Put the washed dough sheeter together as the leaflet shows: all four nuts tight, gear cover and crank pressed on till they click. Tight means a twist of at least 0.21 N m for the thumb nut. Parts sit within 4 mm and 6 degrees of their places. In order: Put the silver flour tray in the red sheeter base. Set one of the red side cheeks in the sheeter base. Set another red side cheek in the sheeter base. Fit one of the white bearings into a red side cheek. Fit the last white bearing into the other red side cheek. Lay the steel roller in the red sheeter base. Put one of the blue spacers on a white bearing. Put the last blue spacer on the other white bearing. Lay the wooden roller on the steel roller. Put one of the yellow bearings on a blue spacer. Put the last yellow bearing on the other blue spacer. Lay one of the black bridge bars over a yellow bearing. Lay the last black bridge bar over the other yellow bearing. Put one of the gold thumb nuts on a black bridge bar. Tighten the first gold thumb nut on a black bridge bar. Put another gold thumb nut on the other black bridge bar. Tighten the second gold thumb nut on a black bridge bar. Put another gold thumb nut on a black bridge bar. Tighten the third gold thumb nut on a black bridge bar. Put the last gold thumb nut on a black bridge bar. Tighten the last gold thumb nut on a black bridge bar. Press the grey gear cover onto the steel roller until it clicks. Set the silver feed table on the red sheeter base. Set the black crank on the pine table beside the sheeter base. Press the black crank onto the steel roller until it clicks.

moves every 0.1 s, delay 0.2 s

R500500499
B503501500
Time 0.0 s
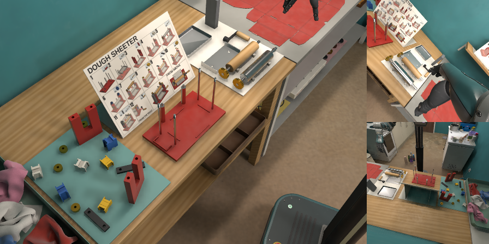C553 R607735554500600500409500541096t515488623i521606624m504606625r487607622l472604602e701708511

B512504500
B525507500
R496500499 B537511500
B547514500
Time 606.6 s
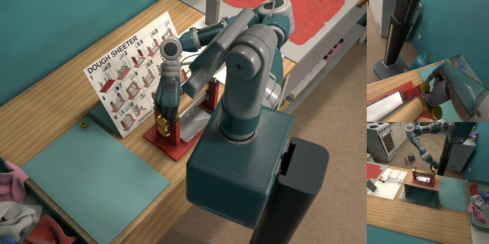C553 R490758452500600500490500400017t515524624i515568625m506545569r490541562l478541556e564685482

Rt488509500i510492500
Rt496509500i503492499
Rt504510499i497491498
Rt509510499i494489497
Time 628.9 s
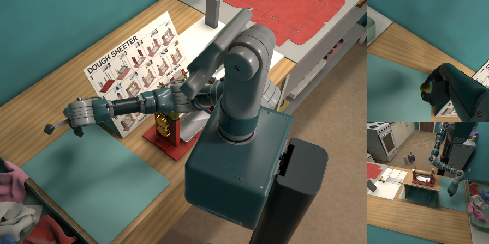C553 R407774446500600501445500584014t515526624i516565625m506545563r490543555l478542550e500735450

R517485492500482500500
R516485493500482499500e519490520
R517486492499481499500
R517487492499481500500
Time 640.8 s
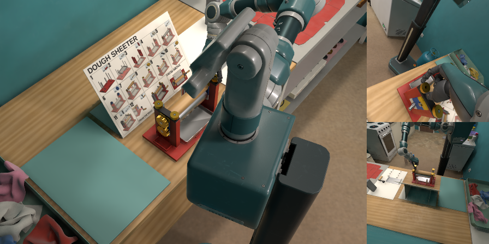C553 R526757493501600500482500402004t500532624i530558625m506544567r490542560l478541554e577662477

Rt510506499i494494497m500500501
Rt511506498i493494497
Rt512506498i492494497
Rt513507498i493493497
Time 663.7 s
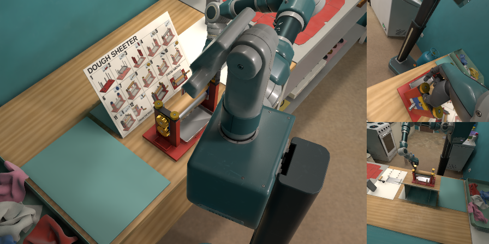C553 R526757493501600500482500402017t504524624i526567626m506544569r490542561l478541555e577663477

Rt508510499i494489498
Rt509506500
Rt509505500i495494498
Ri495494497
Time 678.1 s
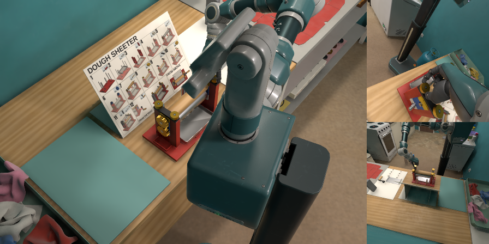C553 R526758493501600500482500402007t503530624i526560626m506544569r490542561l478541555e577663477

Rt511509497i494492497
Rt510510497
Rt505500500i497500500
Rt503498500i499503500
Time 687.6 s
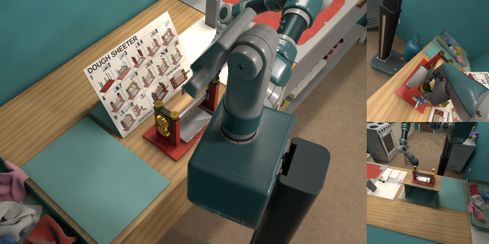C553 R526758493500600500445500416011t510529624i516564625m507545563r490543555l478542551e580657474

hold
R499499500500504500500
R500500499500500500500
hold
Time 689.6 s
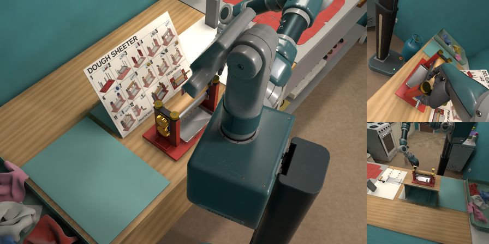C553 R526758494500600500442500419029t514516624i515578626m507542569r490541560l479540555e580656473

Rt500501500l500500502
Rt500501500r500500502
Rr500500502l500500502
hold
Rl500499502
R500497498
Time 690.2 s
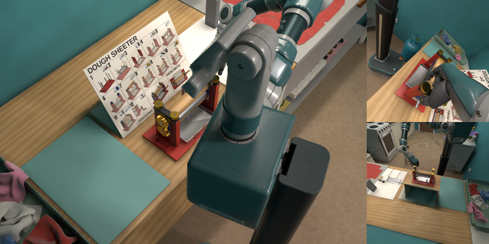C553 R526758494500600500442500419029t515516624i515577626m507543574r490540565l478540558e580656473

R500493499
R500486499
R500477498
R500473498
R500476499
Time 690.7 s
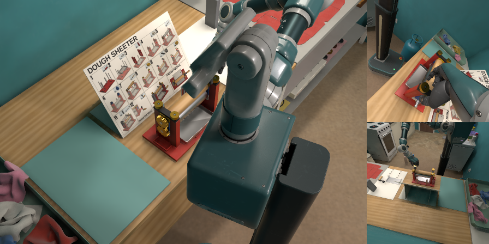C553 R526756494500600500442500419029t515516624i515577626m507543574r490540566l478539560e581655473

R500484498
hold
R500498499
hold
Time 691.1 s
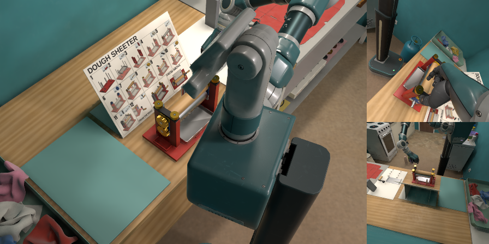C553 R526747493500600500442500419029t515516624i515577626m507543574r490540566l478539560e583650470

hold
hold
B500499500
B498495500
B497490500
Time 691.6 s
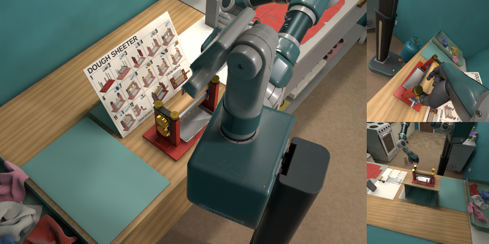C553 R526746493500600500442500419029t515516624i515577626m507543574r490540566l478539560e583650470

B495485500
B494481499
B492477499
B491472500
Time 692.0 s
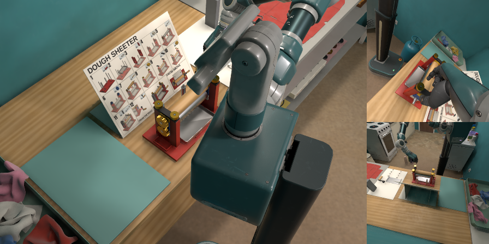C553 R528746496500600500442500419029t515516624i515577626m507543574r490540566l478539560e585650472

B490468500
B489465500
B488462499
B487459499
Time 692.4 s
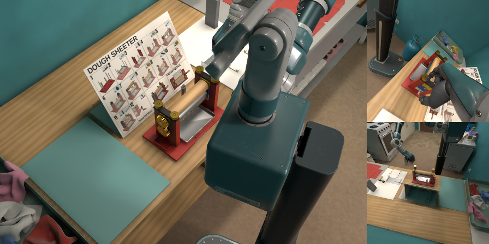C553 R537746506500600500442500419029t515516624i515577626m507543574r490540566l478539560e593650480

B486456499
B485454499
B484452499
B484451499
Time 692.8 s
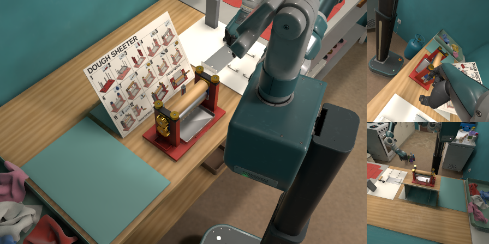C553 R549746519500600500442500419029t515516624i515577626m507543574r490540566l478539560e604650493

B484450499
B484450499
B483449499
B483450499
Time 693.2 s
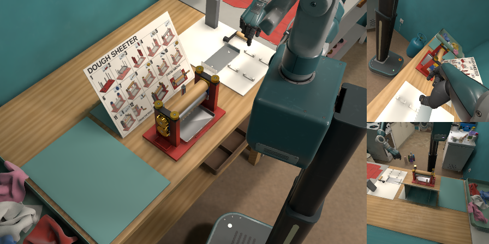C553 R564746534500600500441500419029t515516624i515577626m507543574r490540566l478539560e619650508

B484451499
B485453499
B485454500
B486457500
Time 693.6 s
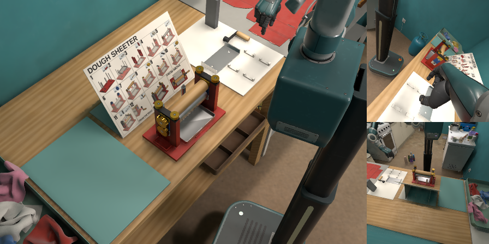C553 R579746550500600500441500419029t515516624i515577626m507543574r490540566l478539560e633650523

B487460499
B488463499
B489465499
B490469500
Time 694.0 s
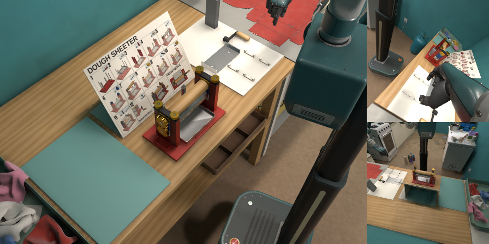C553 R591746563500600500441500419029t515516624i515577626m507543574r490540566l478539560e646650537

B491473499
B493478500
B495482500
B496487500
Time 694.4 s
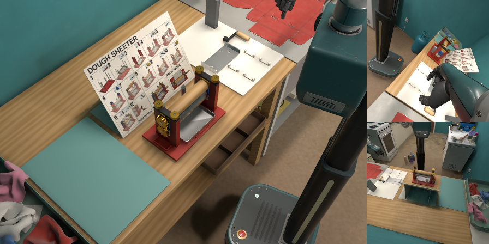C553 R600746572500600500441500419029t515516624i515577626m507543574r490540566l478539560e656650547

B497492500
hold
hold
hold
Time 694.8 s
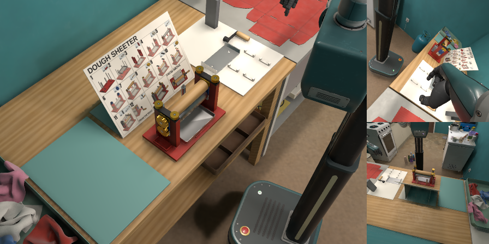C553 R603746576500600500441500419029t515516624i515577626m507543574r490540566l478539560e660650551

hold
hold
hold
hold
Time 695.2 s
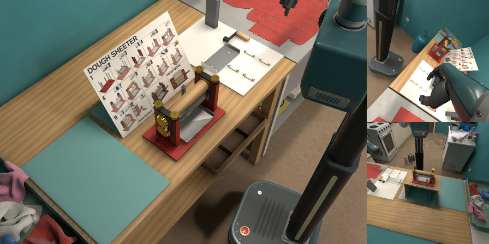C553 R603746576500600500441500419029t515516624i515577626m507543574r490540566l478539560e660650551

hold
R493499500500503500500t500499500i499501500
R484498501500506500500t500497500i499503500
R474497501500510500500
R468495501500513500500i500502500
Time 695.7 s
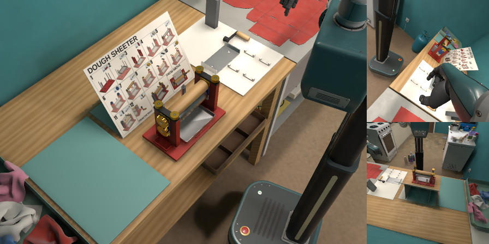C553 R602746576500600500440500420029t515516624i515577626m507543574r490540566l478539560e660650551

R461494501500516500500t500497500i500502500
R456494503501517500500
R455496505501518500500t500496500i500504500
R458498507501518500500t500498500i500502500
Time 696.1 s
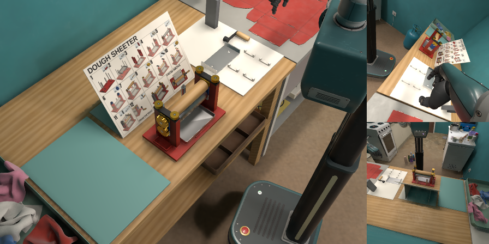C553 R592745577500600500429500429033t515514624i515580626m507543574r490540566l478539560e658653553

R465500509501519501500t500497500i500503500
R472501510502518501500i500502500e491506506
R476502511503518501500t500497500i500503500
R478502512504518500500i500503500
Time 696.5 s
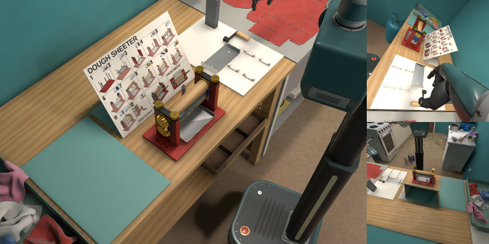C553 R573744579501600500412501452039t515510624i514584626m507543574r490540566l478539560e654658557

R479501514504518500500t500498500
R479501516504518500500t500497500i500503500
R478502516504518500500
R476502515504518500500t500497500i500502500
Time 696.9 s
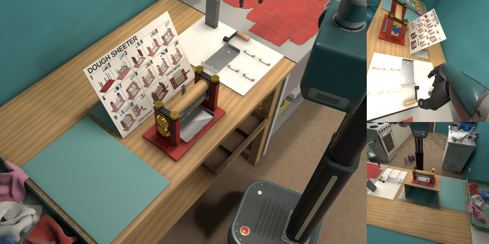C553 R564745585501600504403502475043t515507624i514587626m507543574r490540566l478539560e651659559

R475502515504518500500
R475501516504518501500t500498500i500502500
R476502516503518501500
R477502516503518500500t500498500i500503500e495580500
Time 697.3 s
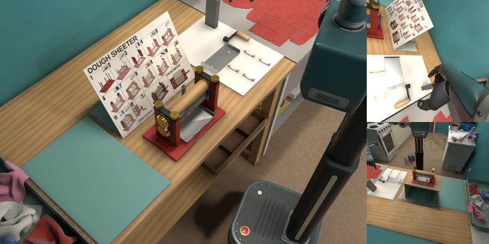C553 R554746592503600508400503500048t515504624i514589626m507543574r490540566l478539560e646664562

R478502517504519500500t500498500e486579497
R475501516505518500500t500497500i500502500
R477503515504518500500
R478503516504518499500i500501500
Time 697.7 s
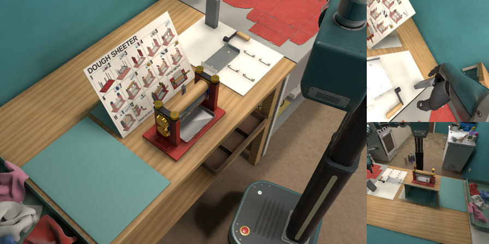C553 R545747599505599511403502525051t515502624i514592626m507543574r490540566l478539560e643691563

R480506520505518499500
R481511524505517498500
R484515527505514497500
R488516527505512496500
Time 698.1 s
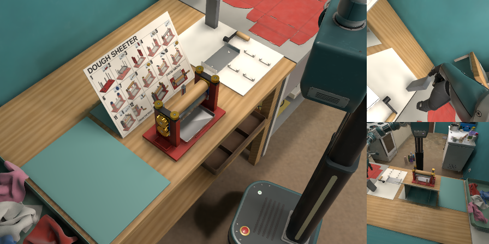C553 R536749607509599514413501548054t515500624i514594626m507543574r490540566l478539560e631706562

R492514522505510497500
R494511516504507498500
R497505508503503499500
hold
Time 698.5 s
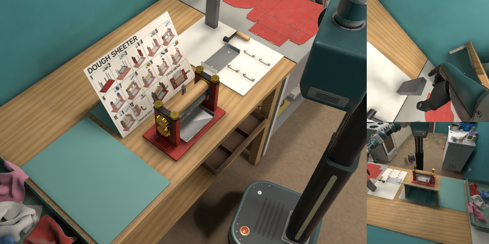C553 R530756618516597517423501564054t515500624i514594626m507543574r490540566l478539560e618713560

R501499499501500500500
R501499498
hold
hold
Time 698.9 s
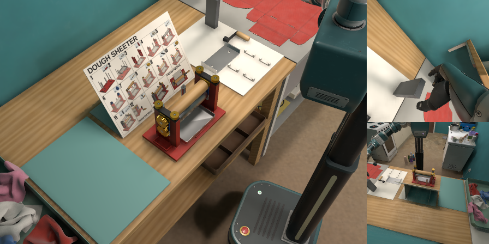C553 R529757620517597519425500566054t515500624i514594626m507543574r490540566l478539560e615714560

R500501499
R500503499
R500506499
R500508500
R500510500
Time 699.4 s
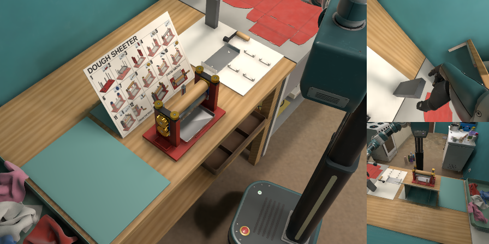C553 R529758621517597519425500566054t515500624i514594626m507543574r490540566l478539560e615714560

R501511500
R501511500
R502511500
R501508500
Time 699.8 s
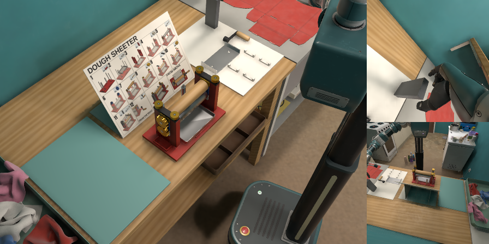C553 R529762621517597519425500566054t515500624i514594626m507543574r490540566l478539560e614716559

R501505499
hold
hold
hold
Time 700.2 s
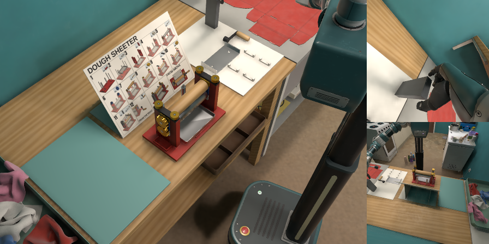C553 R529766622517597519425500566054t515500624i514594626m507543574r490540566l478539560e614717558

R501500497t500503500i500499500
R501501496500499500500t500505500i500497500
R500501496
Rt500505500i500497500
Rt500505500i501497500
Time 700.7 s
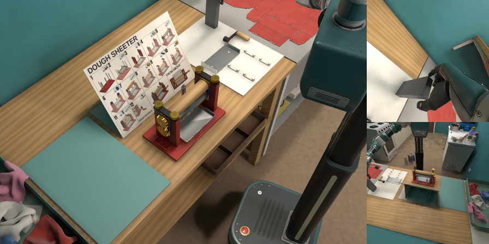C553 R529766621517597519425500566052t515501624i514593626m507543574r490540566l478539560e614717558

Ri500497500
Rt500504500i500497500
Rt500504500i500496500
Rt500504500
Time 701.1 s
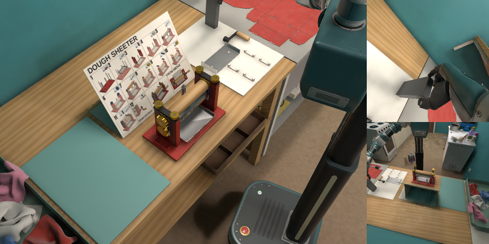C553 R529767621517597519424500565042t515508624i515588626m507543574r490540566l478539560e614717558

Rt500504500i500496500
Ri500496500
Rt500498500i500501500
Rt501513499i501487499m500500499r500500499l501501499
Rt502529494i503472495m500500497r500500497l501500497
Rt503540489i504461490l501500497
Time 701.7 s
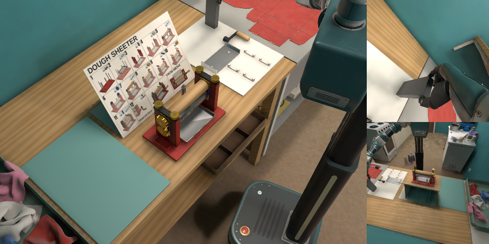C553 R529767621517597519424500565037t515512624i515584626m507543574r490540566l478539560e614717558

Rt503538489m500500497r500500497l501500497
Rt503540488i505459488m500500497r500500497l501500497
Rm500500497
Rm500500497r500500497l500500498
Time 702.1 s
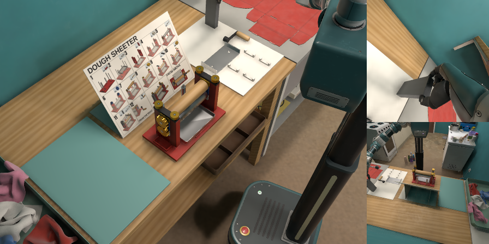C553 R529767621517597519424500565033t515515624i514582625m507543571r490540563l479539557e614717558

R501495497
R501488495m500500497r500501497l500501498
R502477493
R503468491t506539487m500500497
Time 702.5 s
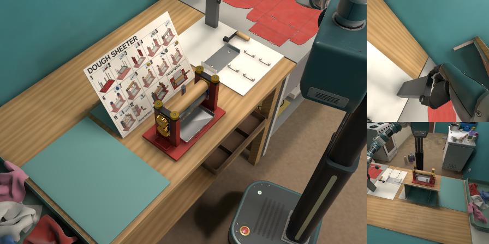C553 R529766621517597519424500565033t514515624i518582626m507544567r491540559l479539554e614717558

R503465486500499500500m500501498r499501499l500501499
R500468476500497500500
R497475466500495500500
R494481458500494500500t505539488m500501499r500501499l500501499
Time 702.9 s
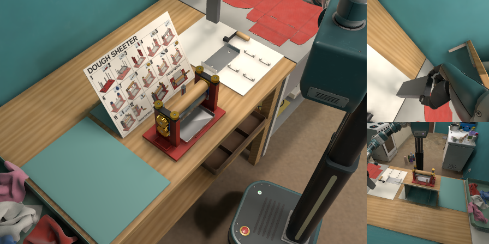C553 R530757619517597520424500565033t514515624i518582626m507544564r491541557l479540552e617714560

R493485455499493500500
R493487453499493500500
R493488453499493500500
R492487452499493499500
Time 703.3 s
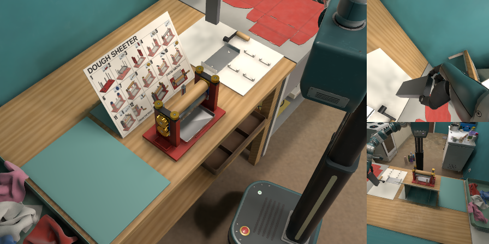C553 R528747603515597521419500559033t515515624i518582626m507545563r490542556l478542551e621712561

R491485452499492499500
R490484452500492500500t506539488r500501500e493501501
R490486452500492500500e491502501
R491486452499493500500
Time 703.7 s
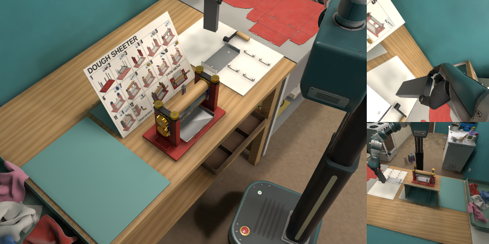C553 R526743586514597522414501552033t515515624i518582626m507545563r490542556l478542551e621713560

R491487452499493500500
R490487453499493500500
R488489455499492500500
R484489456500493500500
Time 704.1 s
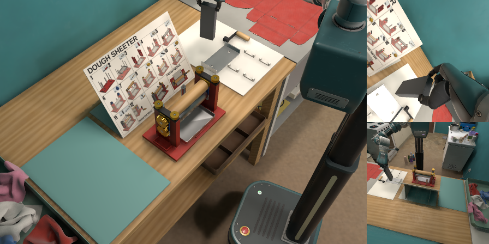C553 R522737565511597523409501541034t518515624i518582626m507545563r490543556l478542551e616715560

R481492457500494500500
R477495457500494500500
R476499458499494500500
R475501459500495500500
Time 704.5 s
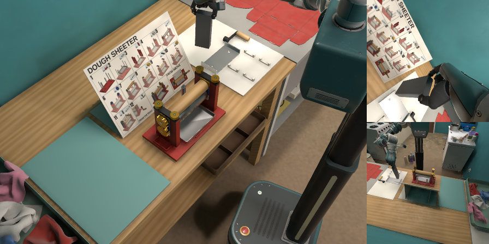C553 R517733550509597523406501533034t518515624i518582626m507545563r490543556l478542551e605719557

R474501460500495500500
R471500460500495500500
R470500460500495500500
R471500459500495500500
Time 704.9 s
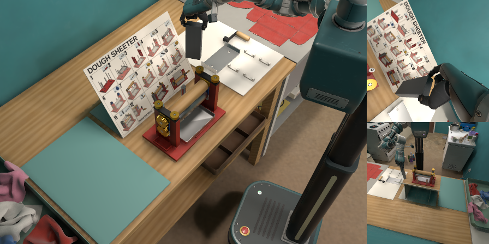C553 R506733532507597524403501525034t518515624i518582626m507545563r490543556l478542551e590723551

R473500459500495500500
R473501458500495501500
R473501459500495501500
R472499460500495501500e470495478
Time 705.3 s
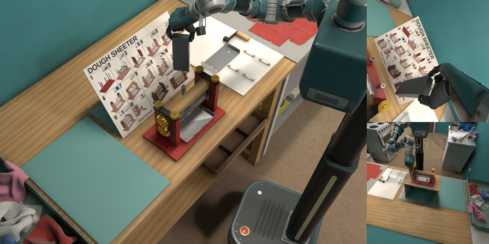C553 R495733518506597524402501519034t518515624i518582626m507545563r490543556l478542551e575724542

R472498461500495500500
R472499461500496500500
R472500461e471489477
R470498464e470481481
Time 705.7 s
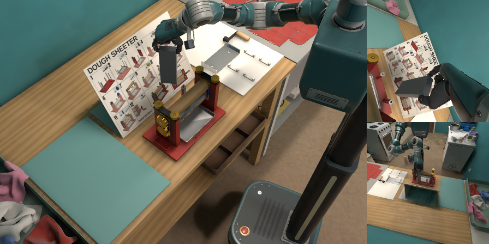C553 R483733500504597525401501511034t518515624i518582626m507545563r490543556l478542551e562723533

R469497465e471481477
R468497464e472486470
R469499461e474489465
R471501461e477488466
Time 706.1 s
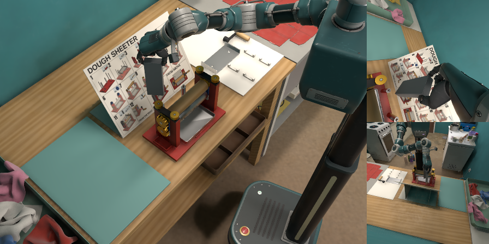C553 R472733487504597525400501510034t518515624i518582626m507545563r490543556l478542551e550717523

R475504462500501501500e479482471
R481507464500505501500e480477474
R488513463500510501500e482476473
R495518460500514501500e483477468
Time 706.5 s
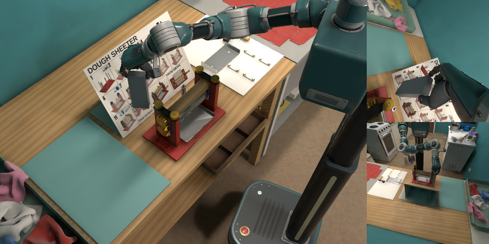C553 R459734470504597525401502510034t518515624i518582626m507545563r490543556l478542551e541711509

R500524459500516501500e485480464
R504528462500516500500e489486462
R508528468500517500500e493491464
R514526476500517500500e495493470
